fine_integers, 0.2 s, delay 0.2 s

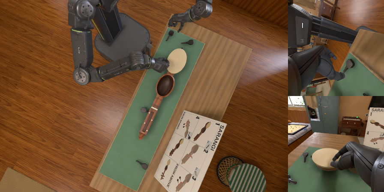R 500 -129 132, 0 62 -79, 100 0 0, 0, tips 13 31 105, 14 46 105, 5 37 62, -8 34 55, -18 33 50. L 426 69 80, 7 -47 -88, 100 8 3, 32, tips 12 -9 105, 12 -70 105, 5 -37 63, -8 -33 55, -18 -33 50. Base. Camera 579 -414 1095, -6 6 -100, 81 59 -1
50024,-12865,13197,-18373,-18391,-6353,0,1291,3137,10465,1381,4648,10519,496,3655,6245,-830,3351,5549,-1775,3278,5014,42552,6893,8033,18581,19957,-4289,3217,1226,-874,10490,1242,-7021,10492,537,-3680,6254,-786,-3345,5533,-1810,-3305,4965,0,0,0

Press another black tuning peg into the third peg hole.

50027,-12858,13199,-18383,-18397,-6339,27,1305,3129,10424,1379,4664,10522,493,3653,6252,-835,3366,5586,-1748,3280,5049,41931,7015,2568,18835,20124,-4541,2625,1226,-1274,10390,1242,-6421,10492,538,-3619,6208,-785,-3346,5492,-1786,-3312,4882,0,15,0
